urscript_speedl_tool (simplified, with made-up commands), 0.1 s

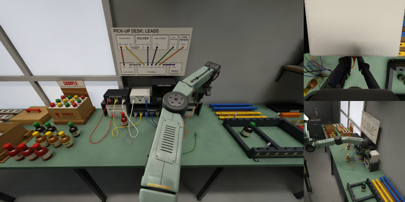R 331 398 624, -1 98 21, 100 0 2, 16. Base. Head 0 33. Camera 580, 0 54 84, 100 0 0

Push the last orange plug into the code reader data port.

speedl(in_tool([0.000, 0.000, 0.000, 0.00, 0.00, 0.00]), a=5)
rq_move(195)
set_base([0.000, 0.000, 0.00])
set_head([0.00, 0.00])
